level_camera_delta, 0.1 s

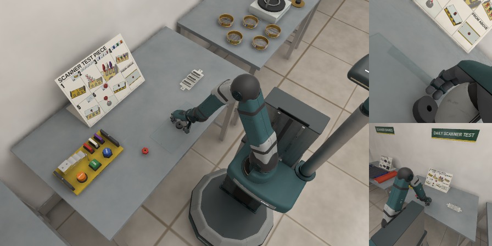R 32 1281 794, 0 100 0, -73 0 68, 56, tips 15 12 124, 21 82 125, 4 83 125. Base. Camera 1301, 4 85 53, 100 -5 0

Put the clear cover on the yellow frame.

R500500500500500500494t500505500i500495500m500495500 B500500500
